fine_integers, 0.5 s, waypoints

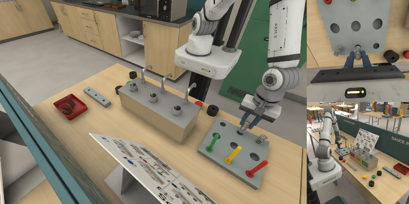R 401 400 90, 0 0 -100, 0 -100 0, 23. Base. Camera 903 322 556, -55 -46 -70, -63 78 -2
40086,40016,9016,-31386,75,63,2321,0,0,0

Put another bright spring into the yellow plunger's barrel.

44237,36119,16272,-31390,70,65,1534,-5,0,0
